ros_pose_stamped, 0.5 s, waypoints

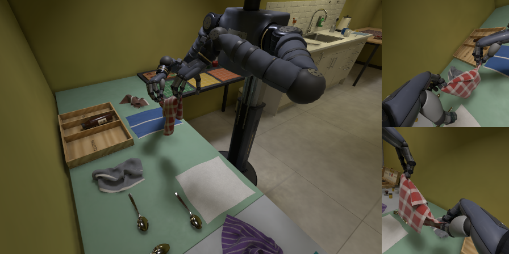R 509 -57 288, 19 57 -80, 88 26 39, 0, tips 13 42 125, 20 51 126, 3 51 126, -12 47 122, -28 49 109. L 465 121 389, 0 0 -100, -95 30 0, 67, tips 15 -6 124, 21 -88 126, 4 -87 125, -13 -88 122, -27 -89 109. Base. Camera 820 684 732, -44 -66 -61, -84 54 2
right_pose: {position: {x: 0.5091, y: -0.0570, z: 0.2877}, orientation: {x: -0.528, y: -0.788, z: -0.304, w: 0.085}}
right_gripper: {position: 0.0000}
right_thumb: {thumb_x: 0.0129, thumb_y: 0.0424, thumb_z: 0.1247}
right_index: {index_x: 0.0203, index_y: 0.0513, index_z: 0.1258}
right_middle: {middle_x: 0.0033, middle_y: 0.0512, middle_z: 0.1258}
right_ring: {ring_x: -0.0124, ring_y: 0.0472, ring_z: 0.1219}
right_little: {little_x: -0.0276, little_y: 0.0491, little_z: 0.1094}
left_pose: {position: {x: 0.4651, y: 0.1210, z: 0.3886}, orientation: {x: -0.591, y: 0.806, z: -0.001, w: 0.002}}
left_gripper: {position: 0.0668}
left_thumb: {thumb_x: 0.0147, thumb_y: -0.0058, thumb_z: 0.1244}
left_index: {index_x: 0.0208, index_y: -0.0877, index_z: 0.1257}
left_middle: {middle_x: 0.0041, middle_y: -0.0874, middle_z: 0.1249}
left_ring: {ring_x: -0.0127, ring_y: -0.0880, ring_z: 0.1218}
left_little: {little_x: -0.0274, little_y: -0.0895, little_z: 0.1091}
base: {forward: 0.0000, left: 0.0000, turn_left: 0.000}

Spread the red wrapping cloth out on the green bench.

right_pose: {position: {x: 0.5037, y: -0.0742, z: 0.3112}, orientation: {x: -0.559, y: -0.807, z: -0.191, w: -0.008}}
right_thumb: {thumb_x: 0.0172, thumb_y: 0.0615, thumb_z: 0.1166}
right_index: {index_x: 0.0201, index_y: 0.0396, index_z: 0.1214}
right_middle: {middle_x: 0.0046, middle_y: 0.0456, middle_z: 0.1233}
right_little: {little_x: -0.0275, little_y: 0.0491, little_z: 0.1094}
left_pose: {position: {x: 0.4566, y: 0.1268, z: 0.3628}, orientation: {x: -0.545, y: 0.838, z: 0.000, w: 0.002}}
left_gripper: {position: 0.0665}
left_thumb: {thumb_x: 0.0144, thumb_y: -0.0052, thumb_z: 0.1243}
left_index: {index_x: 0.0208, index_y: -0.0876, index_z: 0.1257}
left_middle: {middle_x: 0.0046, middle_y: -0.0879, middle_z: 0.1259}
left_ring: {ring_x: -0.0127, ring_y: -0.0887, ring_z: 0.1211}
left_little: {little_x: -0.0274, little_y: -0.0886, little_z: 0.1094}
